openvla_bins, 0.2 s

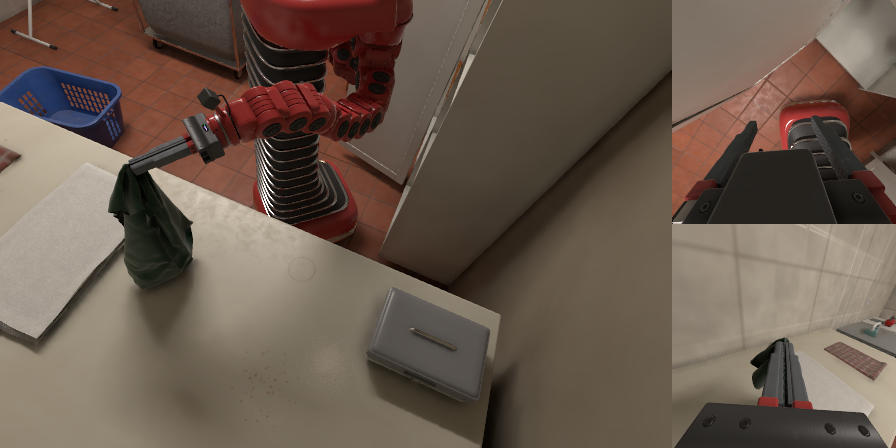R -337 -100 605, -86 46 -23, -51 -76 39, 2. L 207 -650 1679, -12 52 84, 38 81 -45, 80. Camera 1750, 12 -52 -84

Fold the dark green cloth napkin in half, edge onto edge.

143 148 148 136 134 115 9 128 128 128 128 128 128 255
